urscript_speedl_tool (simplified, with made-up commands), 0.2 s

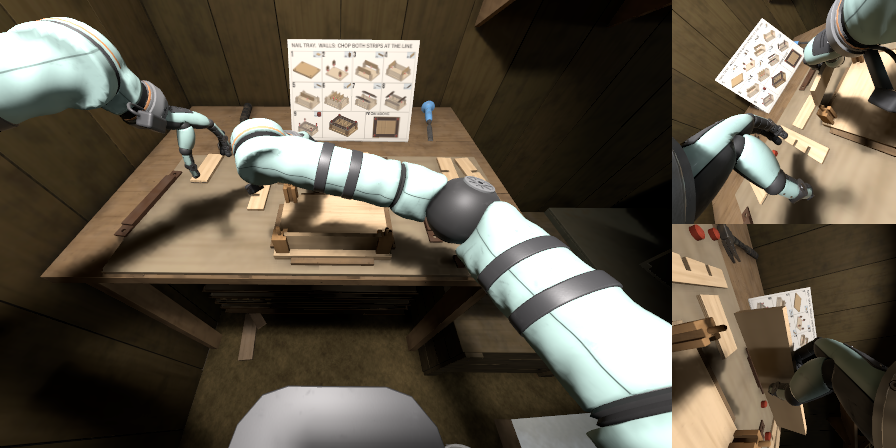R -36 311 430, 50 81 30, -11 -29 95, 4, tips 13 30 104, 20 46 105, 5 47 105. L -240 267 376, 1 100 -6, -38 -5 -92, 66, tips 12 0 105, 20 -79 105, 6 -79 105. Base. Head 1 42. Camera 463, 0 77 63, 100 0 0

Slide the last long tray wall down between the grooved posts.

right: speedl(in_tool([-0.023, 0.004, 0.052, 0.64, -0.13, -0.12]), a=5)
right: rq_move(255)
right: set_thumb([0.000, 0.000, 0.000])
right: set_index([0.000, 0.000, 0.000])
right: set_middle([0.000, 0.000, 0.000])
left: speedl(in_tool([-0.054, 0.065, 0.042, 0.16, -0.10, 0.46]), a=5)
left: rq_move(44)
left: set_thumb([0.000, 0.000, 0.000])
left: set_index([0.000, 0.000, 0.000])
left: set_middle([0.000, 0.000, 0.000])
set_base([0.000, 0.000, 0.00])
set_head([0.00, 0.00])
